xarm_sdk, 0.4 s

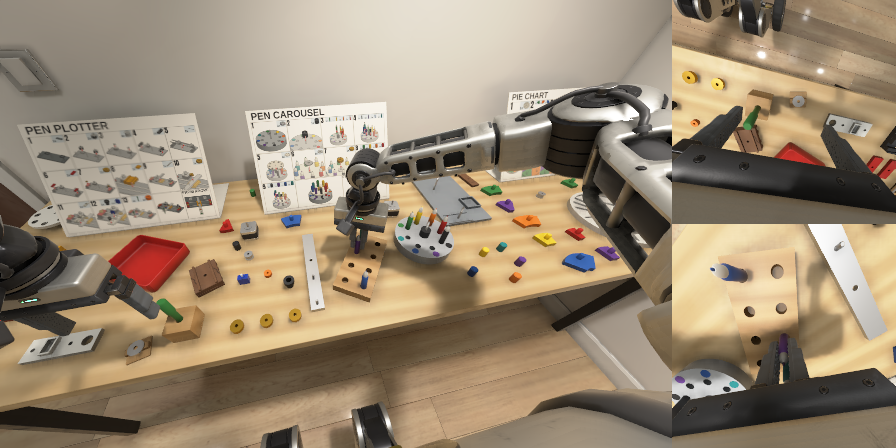R 463 -146 838, 0 0 -100, 43 90 0, 12. L 331 297 922, 0 0 -100, 0 100 0, 110. Base. Head -12 45. Camera 120 -17 1268, 69 -15 -71, -21 -98 0
right.set_servo_cartesian([463.0, -146.2, 838.3, -179.9, 0.1, 154.2])
right.set_gripper_position(96)
left.set_servo_cartesian([330.6, 296.9, 921.9, -180.0, 0.0, -179.9])
left.set_gripper_position(850)
base.move(0.0, 0.0, 0.0)
head.move(-12.0, 45.1)

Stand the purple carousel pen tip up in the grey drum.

right.set_servo_cartesian([461.5, -157.5, 910.5, -180.0, 0.2, 154.2])
right.set_gripper_position(3)
left.set_servo_cartesian([330.6, 296.9, 922.0, -180.0, 0.0, -179.9])
base.move(-0.2, 0.0, 0.0)
